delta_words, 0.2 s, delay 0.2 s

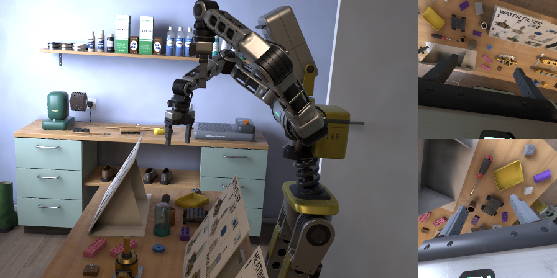R -95 430 1726, -4 100 2, 72 2 69, 85. L -11 160 1408, 0 100 0, 2 0 -100, 110. Base. Camera 706, 1 23 97, 100 -6 0

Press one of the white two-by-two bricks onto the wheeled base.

R right 51 down 43 near 4 tipnear 1 cw 16 tipright 2 close 3 L right 0 B500500500
